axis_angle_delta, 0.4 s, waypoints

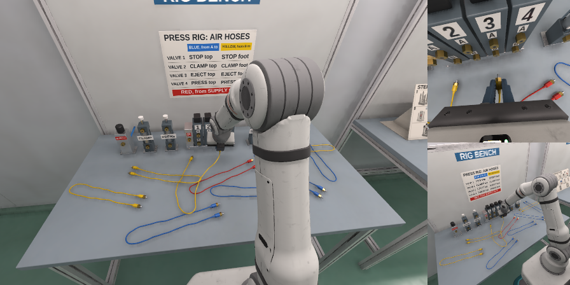R 621 49 878, 42 -5 -91, -12 -99 0, 13. Base. Head -6 40. Camera 8 141 1431, 76 -8 -64, -10 -99 0

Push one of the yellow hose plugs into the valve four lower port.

position: 2.1 -5.7 -1.7; rotation: -0.04 0.01 1.00 6.3; gripper: 0.0
base: 0.0 0.0 0.0
head: 0.1 0.0
